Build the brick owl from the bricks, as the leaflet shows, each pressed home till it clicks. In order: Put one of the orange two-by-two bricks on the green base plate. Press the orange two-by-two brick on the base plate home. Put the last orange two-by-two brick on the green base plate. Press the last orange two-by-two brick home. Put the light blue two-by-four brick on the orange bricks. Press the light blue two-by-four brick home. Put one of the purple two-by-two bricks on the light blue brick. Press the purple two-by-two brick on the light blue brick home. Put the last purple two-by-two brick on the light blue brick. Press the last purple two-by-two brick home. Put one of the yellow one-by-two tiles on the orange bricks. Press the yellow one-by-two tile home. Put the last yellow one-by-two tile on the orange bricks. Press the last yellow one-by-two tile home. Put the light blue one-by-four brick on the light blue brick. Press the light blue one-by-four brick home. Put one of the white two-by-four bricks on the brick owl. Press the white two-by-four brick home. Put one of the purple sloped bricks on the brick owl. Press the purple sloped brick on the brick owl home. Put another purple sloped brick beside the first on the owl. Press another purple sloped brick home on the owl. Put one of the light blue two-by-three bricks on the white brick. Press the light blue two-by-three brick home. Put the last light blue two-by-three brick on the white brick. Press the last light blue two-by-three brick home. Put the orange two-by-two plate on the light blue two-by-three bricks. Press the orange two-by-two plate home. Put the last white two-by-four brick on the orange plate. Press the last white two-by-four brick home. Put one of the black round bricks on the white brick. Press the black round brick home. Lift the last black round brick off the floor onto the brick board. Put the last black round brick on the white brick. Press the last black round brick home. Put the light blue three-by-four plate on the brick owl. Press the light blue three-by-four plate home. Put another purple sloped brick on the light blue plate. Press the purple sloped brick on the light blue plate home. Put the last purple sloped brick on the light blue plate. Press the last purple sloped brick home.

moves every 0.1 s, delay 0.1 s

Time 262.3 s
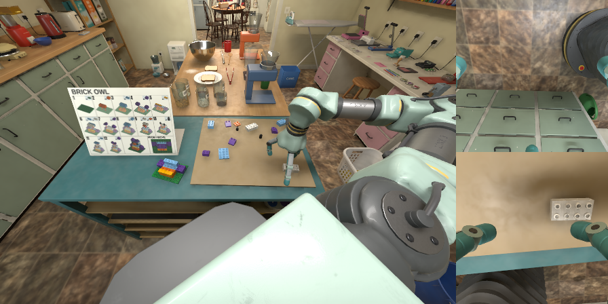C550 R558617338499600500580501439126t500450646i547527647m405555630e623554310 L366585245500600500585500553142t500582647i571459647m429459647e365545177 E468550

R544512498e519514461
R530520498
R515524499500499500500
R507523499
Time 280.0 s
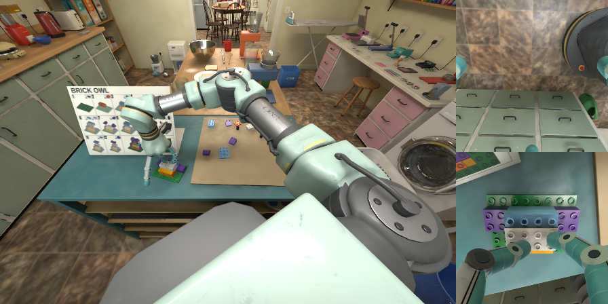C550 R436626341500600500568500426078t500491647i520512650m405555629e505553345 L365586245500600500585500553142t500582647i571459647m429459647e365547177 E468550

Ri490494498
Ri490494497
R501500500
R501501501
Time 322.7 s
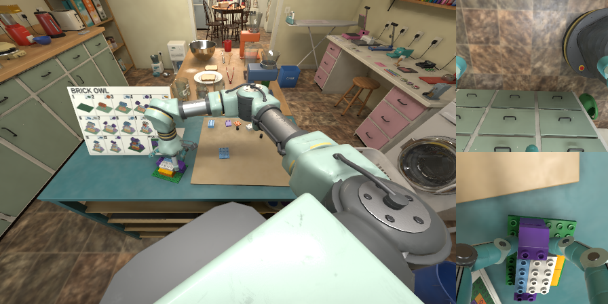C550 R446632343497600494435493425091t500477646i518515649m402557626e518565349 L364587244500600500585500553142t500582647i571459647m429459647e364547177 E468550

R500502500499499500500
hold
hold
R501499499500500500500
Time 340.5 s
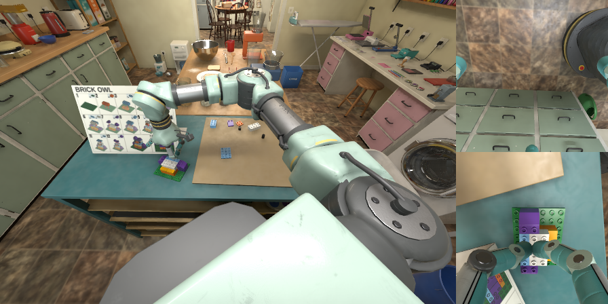C550 R447617343500600500426500432071t500492647i508504647m402557626e518555350 L364587243500600500585500553142t500582647i571459647m429459647e365547176 E468550

R517499506500504500500 B500500514
R519499507500504500500 B500500516
R521499507500505500500 B500500518
R522498508500505500500 B500500520
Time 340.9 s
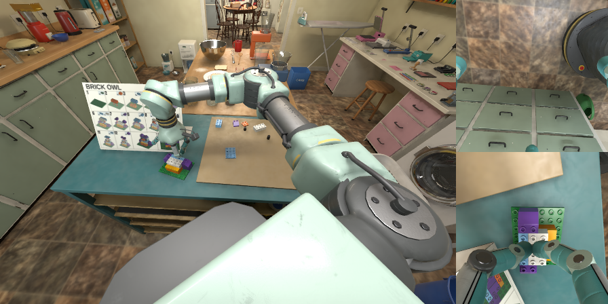C551 R454615342500600500423500436071t500492647i508504647m402557626e525552348 L366584240500600500585500553142t500582647i571459647m429459647e366544172 E468550

R524498508500506500500 B500500521
R526499509500506500500 B500500522
R527499509500506500500 B500500523
R528499508500506500500 B500500523
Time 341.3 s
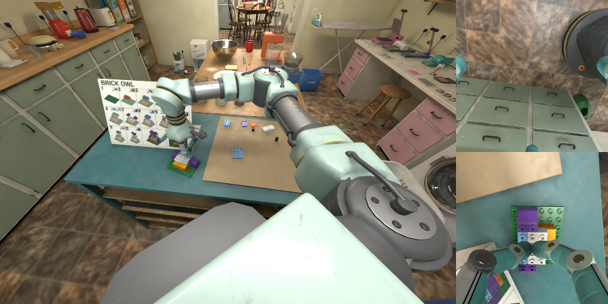C551 R461615345500600500420500440071t500492647i508504647m402557626e532552349 L366584240500600500585500553142t500582647i571459647m429459647e366544172 E468550

R529499508500506500500 B500500524
R530499508500506500500 B500500525
R530499507500506500500 B500500525
R530499507500507500500 B500500524
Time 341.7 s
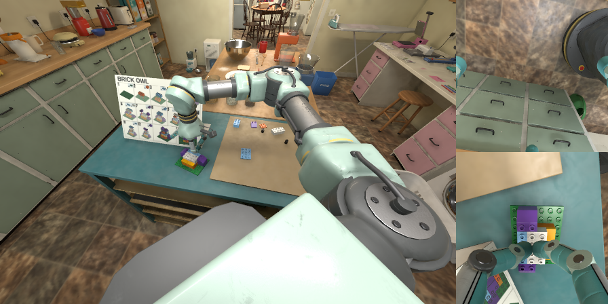C549 R470616355500600500416500446071t500492647i508504647m402557626e540554357 L365585247500600500585500553142t500582647i571459647m429459647e366545180 E468550

R531499506500507500500 B500500524
R530499506500507500500 B500500524
R530499505500506500500 B500500523
R528499504500506500500 B500500522
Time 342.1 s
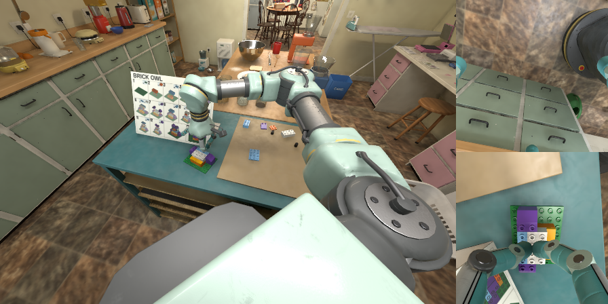C550 R479614355500600500412500452071t500492647i508504647m402557626e550552356 L367583244500600500584500554142t500582647i571459647m429459647e368544176 E468550

R527499503500506500500 B500500521
R526499503500505500500 B500500520
R524499503500505500500 B500500519
R522499502500504500500 B500500517
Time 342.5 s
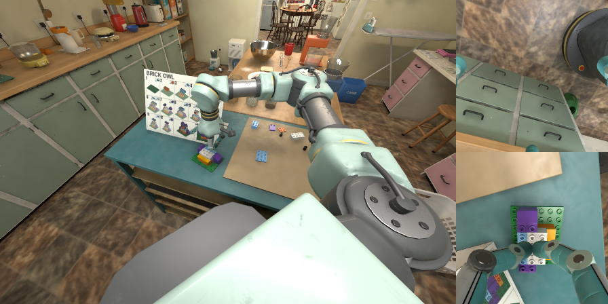C550 R487614356500600500410500457071t500492647i508504647m402557626e558553355 L367583245500600500584500554142t500582647i571459647m429459647e368544177 E468550

R520499502500504500500 B500500515
R518499501500504500500 B500500513
R515499501 B500500511
R513499500500503500500 B500500508
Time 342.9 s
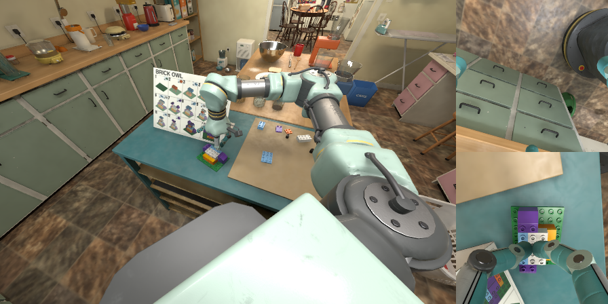C550 R492616356500600500408500461071t500492647i508504647m402557626e563555353 L366585244500600500584500554142t500582647i571459647m429459647e367546176 E468550

R510499500 B500500506
R507499500 B500500504
R505499500
hold
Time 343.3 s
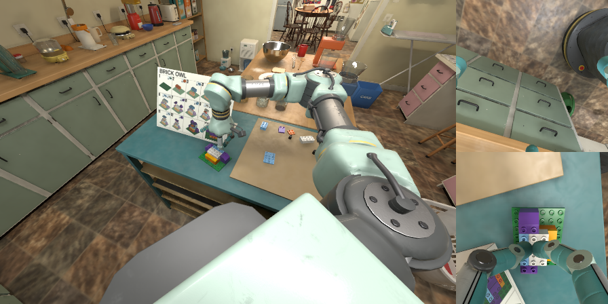C550 R495616356500600500407500463071t500492647i508504647m402557626e566555353 L366585245500600500585500553142t500582647i571459647m429459647e367546177 E468550

hold
hold
E498500
E483500
E457500
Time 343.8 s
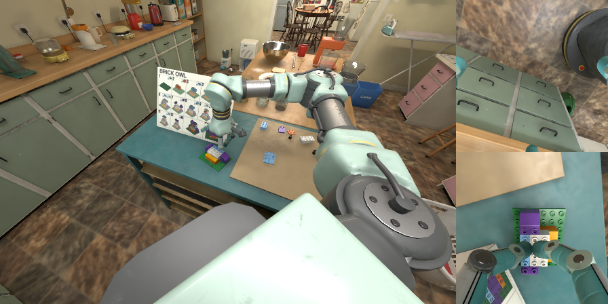C550 R496616356500600500407500463071t500492647i508504647m402557626e566555352 L367585245500600500585500553142t500582647i571459647m429459647e367546177 E468550

E430500
E418500
E429500
hold
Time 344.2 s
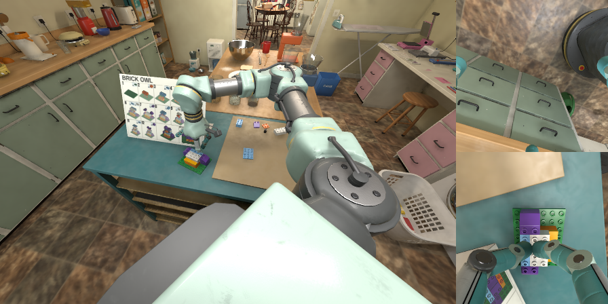C549 R474616356500600500414500448071t500492647i508504647m402557626e544555364 L365585225500600500575500566142t500582647i571459647m429459647e376545158 E452550

hold
hold
hold
hold
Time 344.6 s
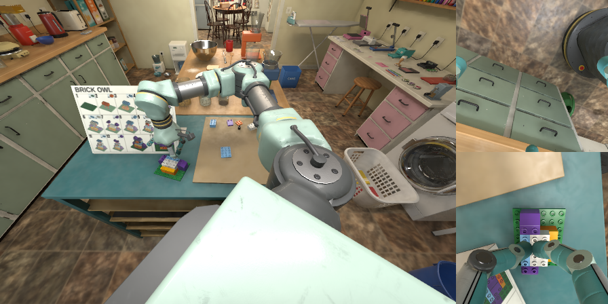C551 R450615341500600500426500432071t500492647i508504647m402557626e518553363 L370584191500600500560500580142t500582647i571459647m429459647e394544128 E446550

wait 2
Rt500492499i507504500
hold
Rt500492498
Rt500488500i506504499
Rt500486501i506504499
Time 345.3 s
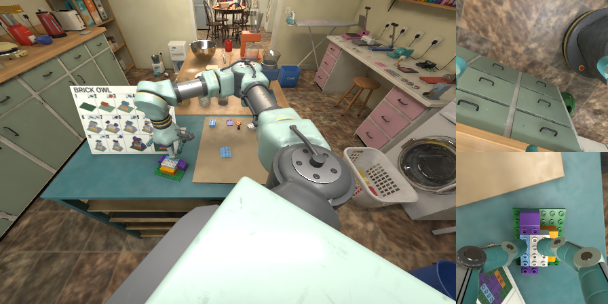C551 R450615341500600500427500432081t500483645i514508647m402557626e517553363 L370584190500600500560500580142t500582647i571459647m429459647e395544127 E446550

Rt500485501i507504499
Rt500484501i509505501
Rt500486500i510506501
Ri510506501
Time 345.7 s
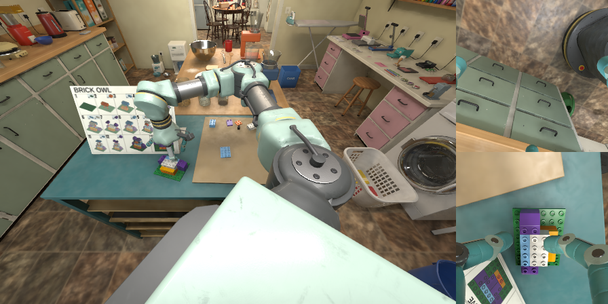C551 R450615341500600500427500432102t500463647i523513646m402557626e517553363 L370584190500600500560500580142t500582647i571459647m429459647e395544127 E446550

Ri510506500
Ri510505500
Ri507504500
hold
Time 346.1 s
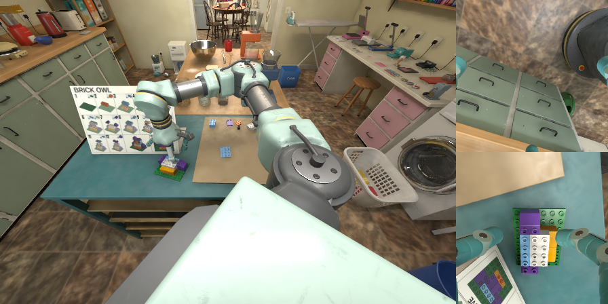C551 R450615341500600500427500432115t500457646i535520647m402557626e517553363 L370584190500600500560500580142t500582647i571459647m429459647e395544127 E446550

hold
R505499505500493500500t500501500
R510499511500486500500
R514499516500480500500
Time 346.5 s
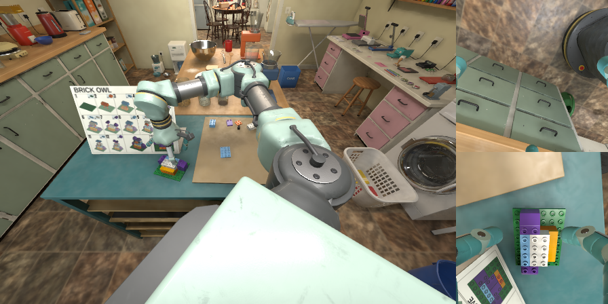C551 R450615342500600500429500430116t500457646i537522647m402557626e518553363 L370584190500600500560500580142t500582647i571459647m429459647e395544127 E446550

R515499519500477500500t500501500
R516499519500475500500
R516499519500475500500
R516499519500475500500
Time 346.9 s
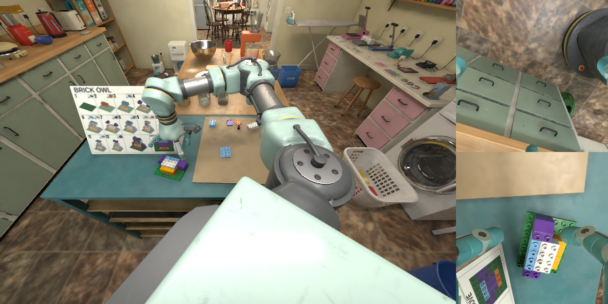C551 R455615347500600500448500414116t500458646i537522647m402557626e524551364 L370584190500600500560500580142t500582647i571459647m429459647e395544127 E446550

R515499519500475500500
R516499519500475500500
R516499519500475500500
R516499520500475500500
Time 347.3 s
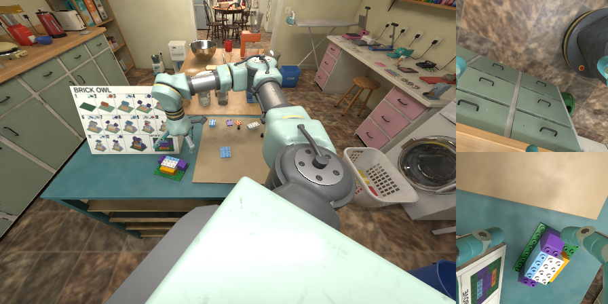C551 R459615353500600500473500404116t500458646i537522647m402557626e530550364 L370584190500600500560500580142t500582647i571459647m429459647e394544127 E446550

R515499520500475500500
R516499519500475500500
R516499518500475500500
R516499519500475500500
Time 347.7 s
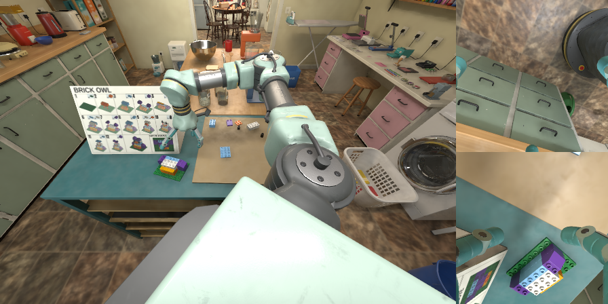C551 R464615359500600500500500400116t500458646i537522647m402557626e535549364 L370584190500600500560500580142t500582647i571459647m429459647e394544127 E446550

R516499519501475500500
R516499519501475500500
R516499519500475500500
R515499519500475500500
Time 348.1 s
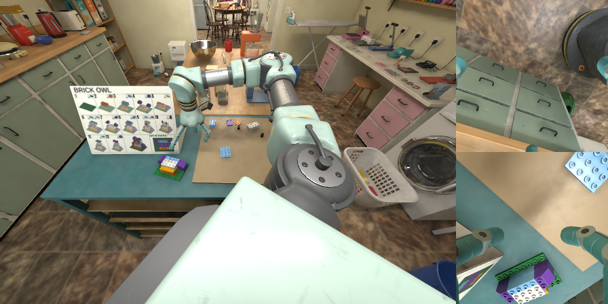C551 R469615365500600501527500404116t500458646i537522647m402557626e539548363 L370584190500600500560500580142t500582647i571459647m429459647e394544127 E446550

R515499518500476500500
R516500518500475500500
R516499518500475500500
R516499519500475500500
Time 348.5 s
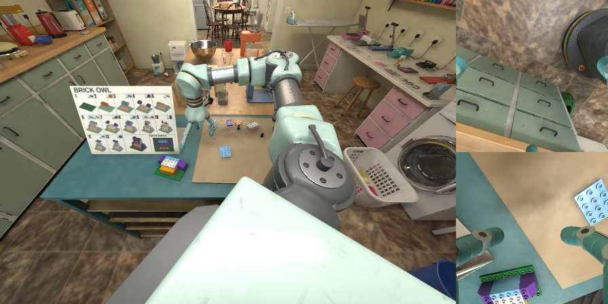C551 R473615371500600500552500415116t500458646i537522647m402557626e543547363 L370584190500600500560500580142t500582647i571459647m429459647e394544127 E446550

R515499519500475500500
R514499519500475500500
R513499519500475500500
R511500518501475500500
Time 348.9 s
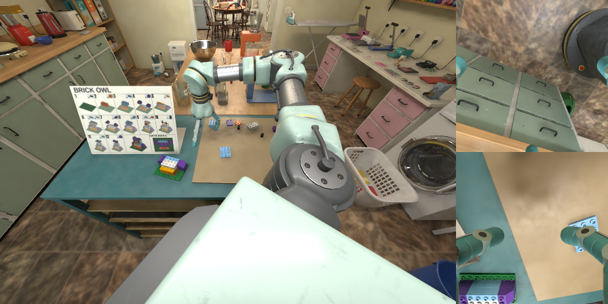C551 R478615377500600500573500432116t500458646i537522647m402557626e546547362 L370584190500600500560500580142t500582647i571459647m429459647e394544127 E446550

R508500518501475500500
R506501517501475500500
R504501518500475500500
R503502517500475500500e493496501
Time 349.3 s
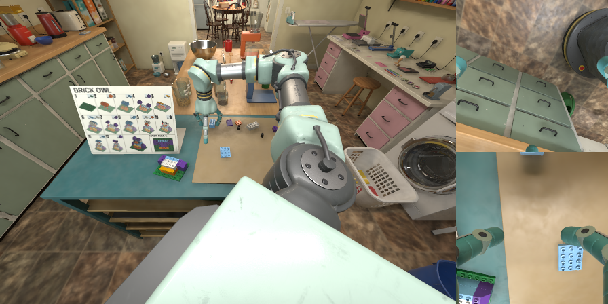C551 R480616383500600500589500454116t500458646i537522647m402557626e547546362 L370584190500600500560500580142t500582647i571459647m429459647e394544127 E446550

R503502517500475500500
R503501517500475500500
R503501517500475500500
R503501518500475500500
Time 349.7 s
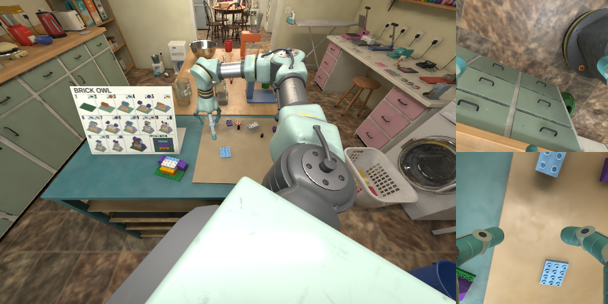C550 R477618394500600500598500482116t500458646i537522647m402557626e542547369 L372585192500600500558500582142t500582647i571459647m429459647e398545130 E446550

R503501518500475500500
R504501518501475500500
R504502517501475500500
R504501517500476501500
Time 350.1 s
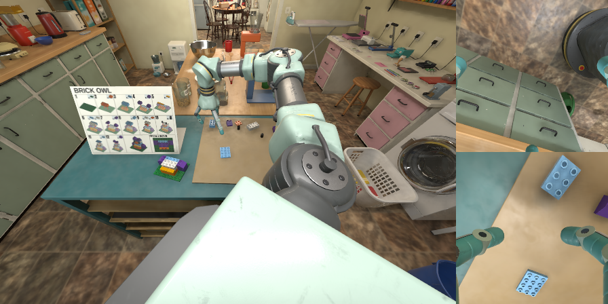C550 R478619399500600500600500510116t500458646i537522647m402557626e540547369 L372586192500600500558500582142t500582647i571459647m429459647e398546130 E446550

R504501517500476500500
R504501517500475500500
R504501517500475500500
R503501517500475500500
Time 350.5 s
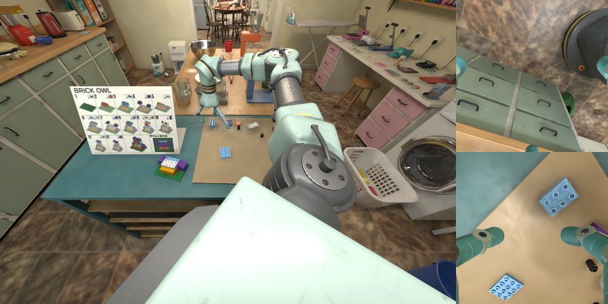C550 R479620405500600500593500536116t500458646i537522647m402557626e538547369 L372586192500600500558500582142t500582647i571459647m429459647e398546130 E446550

R503501517500475500500
R503502517501475500500
R504502517501475500500
R504501517501475500500
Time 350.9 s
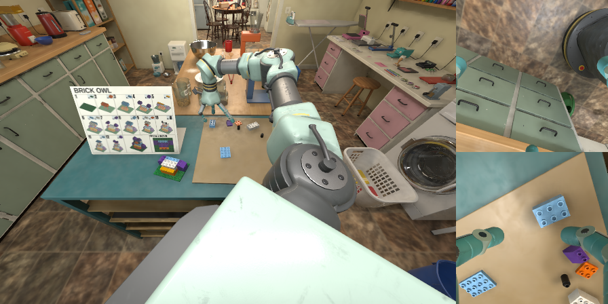C550 R479621411500600500580500559116t500458646i537522647m402557626e535548369 L372586192500600500558500582142t500582647i571459647m429459647e398546130 E446550

R503500516500476500500
R502500512500483500500
R502499506500490500500
R501499502
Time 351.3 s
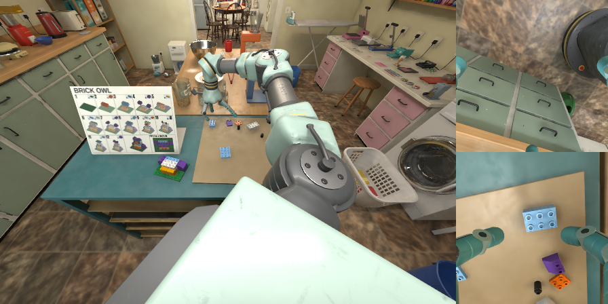C550 R480621416500600500564500577116t500458646i537522647m402557626e532548370 L372586192500600500558500582142t500582647i571459647m429459647e398546130 E446550

hold
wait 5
R500499498
hold
hold
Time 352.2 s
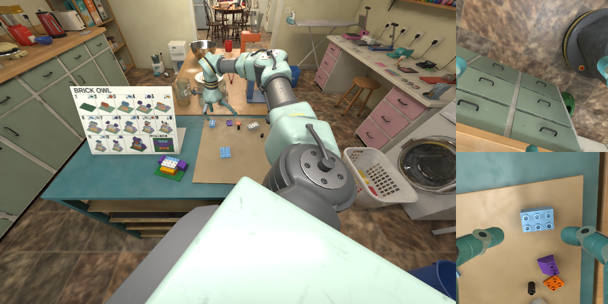C550 R480622416500600500563500578116t500458646i537522647m402557626e532548370 L372586192500600500558500582142t500582647i571459647m429459647e398546130 E446550

hold
R501502503500493500500
R502506507500487500500
R502511508500487500500
R502515505
